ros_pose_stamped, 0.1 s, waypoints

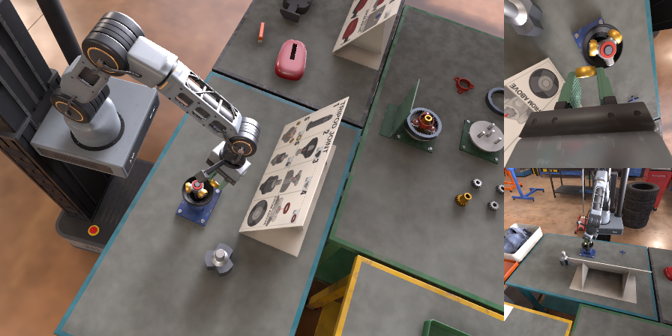R 471 -96 191, -26 -23 -94, -90 40 15, 29. Base. Camera 582 -511 1150, -3 44 -90, 97 24 9
pose: {position: {x: 0.4709, y: -0.0960, z: 0.1906}, orientation: {x: 0.547, y: -0.819, z: 0.023, w: 0.173}}
gripper: {position: 0.0289}
base: {forward: 0.0000, left: 0.0000, turn_left: 0.000}

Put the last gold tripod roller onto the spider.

pose: {position: {x: 0.4638, y: -0.0865, z: 0.1887}, orientation: {x: 0.555, y: -0.807, z: 0.050, w: 0.196}}
gripper: {position: 0.0000}
base: {forward: 0.0001, left: 0.0000, turn_left: 0.000}
